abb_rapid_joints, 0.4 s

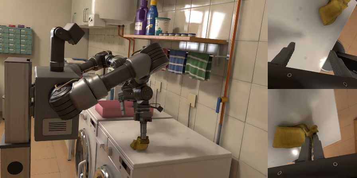R joints 122 8 -119 115 -70 23 13, 448 -147 926, -1 -25 -97, -6 -97 25, 6. L joints 111 31 -96 121 -60 14 -62, 456 80 975, 4 -42 -91, -94 -34 11, 80. Torso joints 637. Base. Camera -50 -1242 1375, 36 92 -18, 93 -35 8
T_ROB_R: MoveAbsJ [122.3,7.8,-119.0,114.8,-70.4,23.1,12.6], vmax, fine, tool0;
T_ROB_R: g_MoveTo 6.2;
T_ROB_L: MoveAbsJ [110.9,31.3,-96.0,121.0,-59.5,14.0,-62.2], vmax, fine, tool0;
T_ROB_L: g_MoveTo 80.5;
Set_torso [637.3];
Set_base [0.0,0.0,0.0];

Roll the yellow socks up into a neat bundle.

T_ROB_R: MoveAbsJ [123.3,-1.6,-122.4,109.0,-70.8,28.2,15.5], vmax, fine, tool0;
T_ROB_R: g_MoveTo 6.5;
